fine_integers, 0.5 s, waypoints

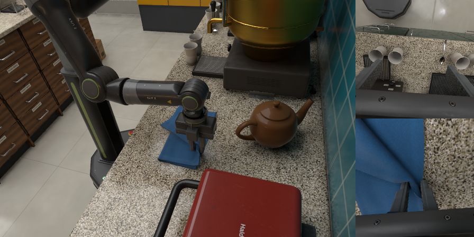R 567 -342 22, 0 0 -100, 100 -1 0, 20. L 309 322 344, 0 0 -100, 0 100 0, 110. Camera 739 -851 654, -30 67 -68, 94 32 -10
56670,-34179,2156,22254,22140,-3,1988,30939,32195,34432,6,31416,-51,11000

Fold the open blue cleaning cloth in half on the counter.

55936,-33520,6853,21291,23067,-19,2889,30948,32193,34433,1,31406,-45,11000
